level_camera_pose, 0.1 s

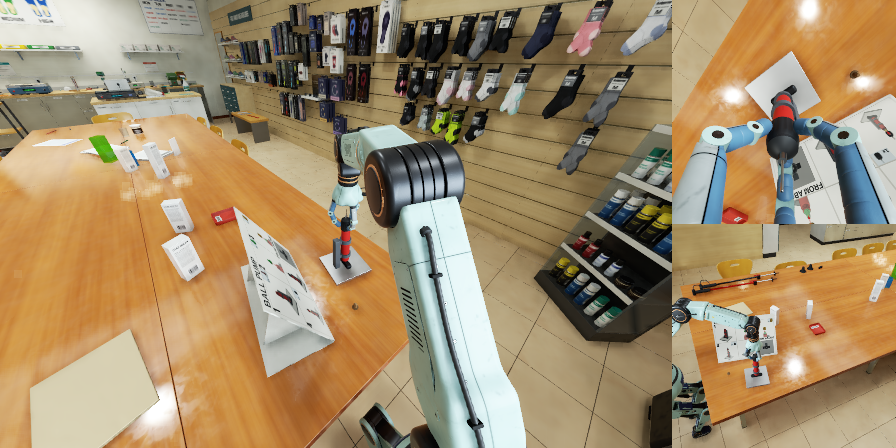R 35 444 606, 0 100 0, -60 0 -80, 30, tips 0 -24 146, 19 9 146, -20 14 146. Base. Camera 650, 0 59 80, 100 0 0
R509611402500600500440500420030t500500500i500500500m500500500 B500500500

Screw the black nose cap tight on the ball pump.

R509611402500600500410500456015t500511496i485494493m515489493
